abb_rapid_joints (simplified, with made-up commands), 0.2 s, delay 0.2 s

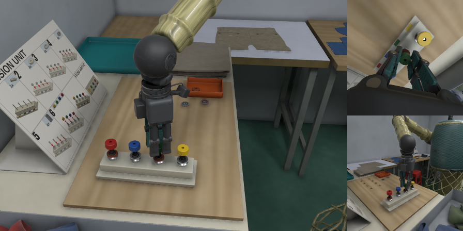R joints 110 -9 61 81 -63 -64 35, 678 315 909, 0 0 -100, -68 73 0, 25. Torso joints 630. Base. Camera 374 843 1426, 36 -73 -58, -90 -44 0
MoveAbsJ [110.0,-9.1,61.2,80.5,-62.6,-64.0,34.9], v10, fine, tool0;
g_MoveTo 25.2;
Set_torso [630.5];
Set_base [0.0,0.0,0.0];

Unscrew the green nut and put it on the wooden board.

MoveAbsJ [105.8,-7.1,66.4,80.3,-68.8,-68.8,-12.2], v150, fine, tool0;
g_MoveTo 19.3;
Set_base [0.2,0.0,0.0];
